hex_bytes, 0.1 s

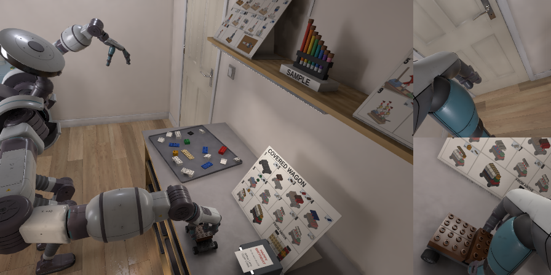R 82 805 595, 0 100 0, 94 0 35, 35, tips 21 20 153, 21 96 154, 9 55 79. L -548 537 1705, 0 100 0, -78 0 -62, 119, tips 21 14 152, 30 -130 154, 6 -130 154. Camera 866, 6 53 84, 99 -11 0

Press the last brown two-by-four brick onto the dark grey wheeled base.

80F805805800800800D4F800800800800800800800800800800800800800800800000800800800800800800800800800
